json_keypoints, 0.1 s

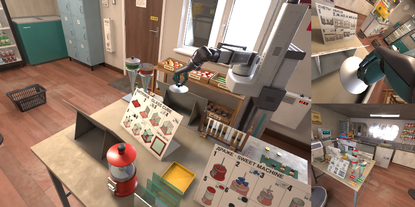R 484 508 349, -1 0 -100, 100 2 -1, 14, tips 15 32 121, 22 60 122, 4 62 124, -13 56 120, -28 57 108. Base. Camera 386 1502 845, 19 -81 -55, -96 -28 7
{"arm": {"points": [484.4, 507.8, 469.1, 466.6, 507.9, 349.2, 500.6, 508.7, 349.0], "thumb": [15.4, 31.8, 121.4], "index": [22.1, 59.8, 122.2], "middle": [3.6, 61.7, 123.7], "ring": [-12.8, 55.7, 119.5], "little": [-27.9, 57.1, 107.5]}, "base": [0.0, 0.0, 0.000]}

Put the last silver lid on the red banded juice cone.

{"arm": {"points": [536.0, 476.8, 487.2, 525.8, 477.2, 367.2, 545.9, 475.5, 367.2], "thumb": [16.7, 52.7, 113.2], "index": [20.7, 47.6, 118.4], "middle": [4.5, 50.8, 118.8], "ring": [-12.8, 55.6, 119.5], "little": [-27.8, 57.0, 107.8]}, "base": [-0.2, 0.1, 0.000]}
